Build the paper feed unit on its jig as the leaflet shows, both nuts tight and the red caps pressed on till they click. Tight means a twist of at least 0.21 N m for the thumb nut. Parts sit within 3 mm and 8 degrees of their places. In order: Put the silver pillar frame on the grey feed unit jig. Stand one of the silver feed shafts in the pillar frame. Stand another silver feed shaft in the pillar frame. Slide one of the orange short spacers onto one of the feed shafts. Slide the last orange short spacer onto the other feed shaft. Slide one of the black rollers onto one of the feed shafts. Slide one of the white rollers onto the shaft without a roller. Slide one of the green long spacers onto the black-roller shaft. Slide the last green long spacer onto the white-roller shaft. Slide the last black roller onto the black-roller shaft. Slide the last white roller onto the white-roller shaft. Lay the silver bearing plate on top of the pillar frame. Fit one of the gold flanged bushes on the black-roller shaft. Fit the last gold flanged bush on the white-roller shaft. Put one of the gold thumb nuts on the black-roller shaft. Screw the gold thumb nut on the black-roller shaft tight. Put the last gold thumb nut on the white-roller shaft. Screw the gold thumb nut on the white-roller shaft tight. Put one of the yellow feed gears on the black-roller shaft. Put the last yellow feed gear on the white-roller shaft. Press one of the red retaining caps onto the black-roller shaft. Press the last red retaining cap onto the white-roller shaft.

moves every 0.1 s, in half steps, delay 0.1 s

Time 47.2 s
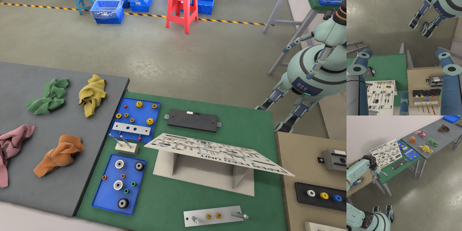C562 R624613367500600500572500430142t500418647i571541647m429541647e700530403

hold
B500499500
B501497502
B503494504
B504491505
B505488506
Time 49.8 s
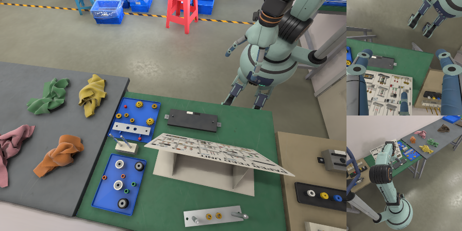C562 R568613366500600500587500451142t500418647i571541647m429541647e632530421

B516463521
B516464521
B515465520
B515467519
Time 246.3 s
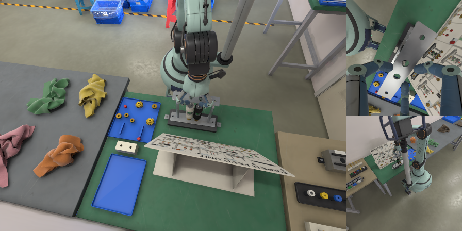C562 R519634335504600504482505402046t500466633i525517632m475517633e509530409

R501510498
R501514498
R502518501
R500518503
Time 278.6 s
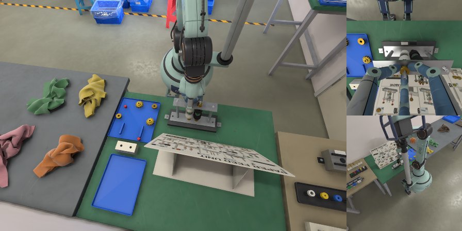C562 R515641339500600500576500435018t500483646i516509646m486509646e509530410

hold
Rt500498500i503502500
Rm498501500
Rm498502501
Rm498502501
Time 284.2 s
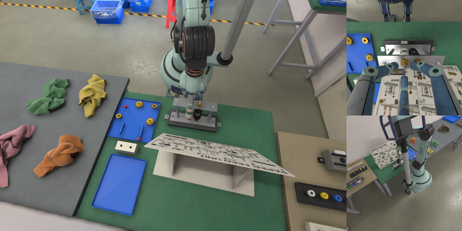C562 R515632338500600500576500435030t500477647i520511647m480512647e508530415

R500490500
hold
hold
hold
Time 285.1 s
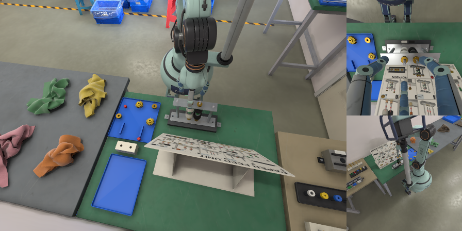C562 R515629338500600500576500435095t500442652i547527652m452527652e508530417

Rt500482495
hold
hold
Rt500499500m499501500
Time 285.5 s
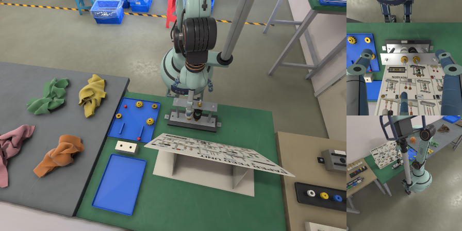C562 R515629338500600500576500435142t500417647i570540647m430540646e508530417

R497502500t500507500i495497500m506497500
R478506506500498500500t500514500i489494500m511494500
R455514515500494500500i489494500
R433526525499492502500t500509500i490494500m510494500
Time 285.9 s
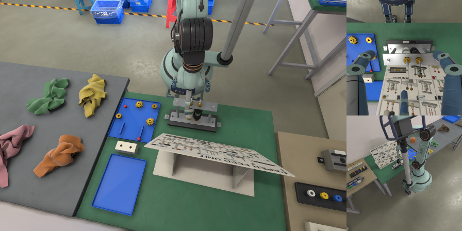C562 R512630339501600500577500437129t500427647i563536647m437536647e509530417

R418540532499490502500t500506500i490494500m510494500
R411554535500486500500t500506500i490494500m511494500
R414564534502484501500t500506500i490494500m510494500
R418566532500484503500t500507500i490494500m510494500
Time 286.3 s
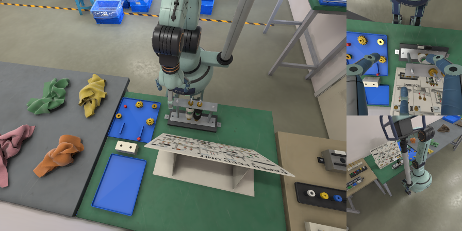C562 R494639346502600500583499444105t500435647i551529647m449530647e515530417

R421566534500484503500t500508500i490494500m510494500
R427568536500484503500t500508500i490494498m510494498
R434572537500486503500t500509500i490494494m510494494
R447578529500488503500t500509500i490494490m510494490
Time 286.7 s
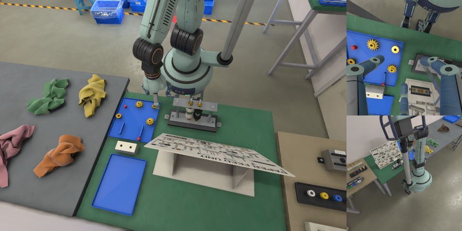C562 R478654354501600500589499454081t500445647i539523646m461523646e515530405

R460580521500490503500t500509500i489494488m511493488
R480560510499492502500t500511495i490494491m510494491
R495536504t500512491i497498495m504498495
R500518503t500512488i497499498m503499498
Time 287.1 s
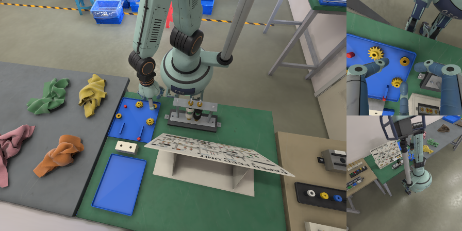C562 R471669357501600500592499460053t500457645i526515633m474515633e505533391

R502510501500498503500t500512490i498499500m502499500
Rt500509496i499500500m501500500
Rt500501503i496498499m504498499
Rt500495503i499499500m501499500
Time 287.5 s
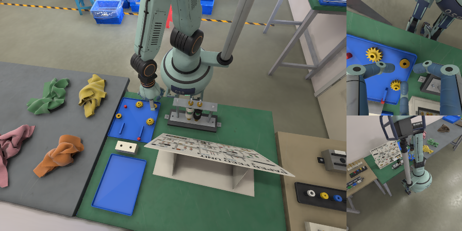C562 R471671358500600500592500461041t500471634i525514633m476514632e504533389

Rt500499497
Rt500503496
Rt500505496
Rt500503499
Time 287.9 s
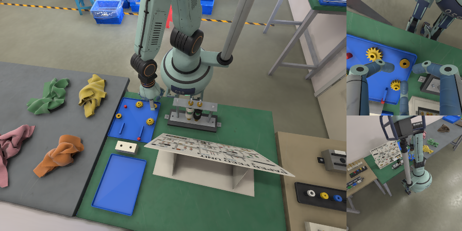C562 R471671358500600500592500461040t500470633i523513632m477513632e504533389

Rt500502499
R500502500
R500516500t500501500
R500530500
R500536500
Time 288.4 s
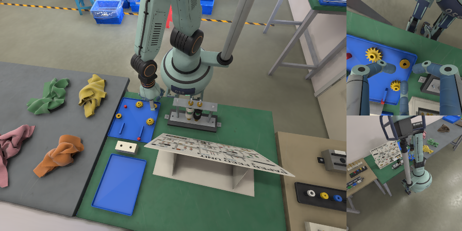C562 R471672358500600500592500461038t500473632i523513632m477513632e503534388

R500536500
R502530501
R500520503
R500510503
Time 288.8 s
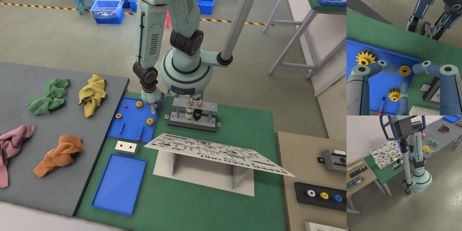C562 R471679358500600500592500461038t500473633i523513632m477513632e497537381

hold
hold
Rt500505500i496498500m504498500
hold
Ri496498500m504498500
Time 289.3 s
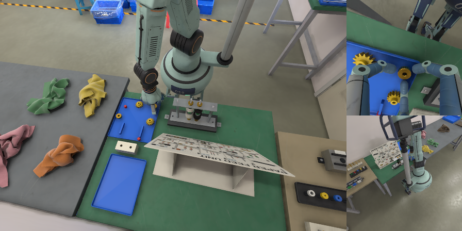C562 R471681358500600500592500461036t500474633i523513633m477513632e496538380

Rt500503500i496498500m504498500
Rt500503500i496498500m504498500
Ri496498500m504498500
Rt500503500i496497500m504497500
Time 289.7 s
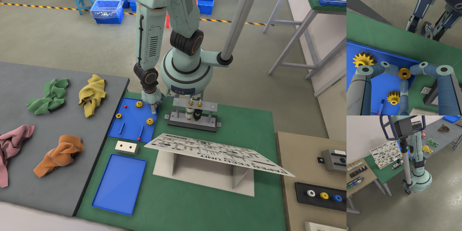C562 R471681358500600500592500461026t500479633i518511633m482511633e496538380

Rt500504500i500500499m499500500
R500502500t500500499i498499498m502499498
Rt500502497i495497496m505497496
Rt500501498
Rt500503499i495497498
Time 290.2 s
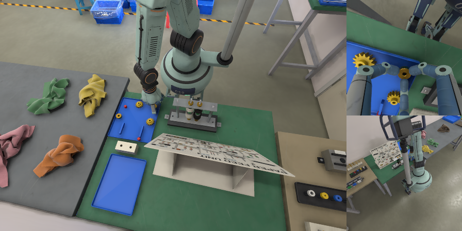C562 R471681358500600500592500461022t500480632i516509632m483509632e496538380

Rm505498498
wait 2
R501476498
R505450496500498500500
R516428484500492500500
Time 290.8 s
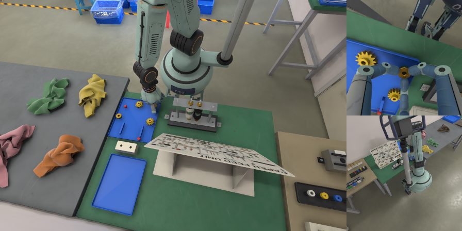C562 R471677358500600500592500461021t500481632i516509632m484510632e498537381

R527416470500488500500t500503498i494497497m506496497
R533410457500484500500t500504497i493497496m506496496
R539412452501480498500m507495496
R545410454501478498500t500505497i492496495m508495495
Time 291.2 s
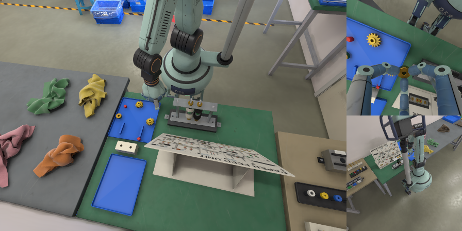C562 R477659351499600500596501471021t500481632i516509632m484509633e510531396

R552408458500478497500t500506497i491496495
R557418465500478497500m509494494
R563426467501476498500
R575434468501474498500
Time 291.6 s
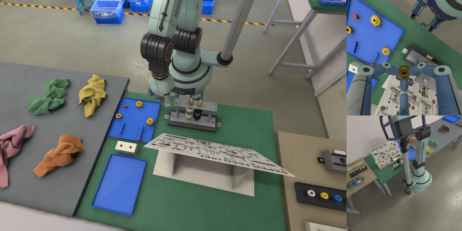C562 R487642343500600500599500484021t500481632i516509633m484509633e515530409

R587444469500476497500
R598456470500476497500
R601474472500478497500
R605490474500478497500
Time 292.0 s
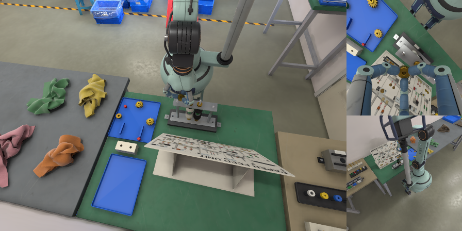C562 R508629336499600500600501505021t500481632i516509633m484509633e511530415

R604500476500480497500
R597510478501484498500
R586520480502486497500
R562522485501490496500
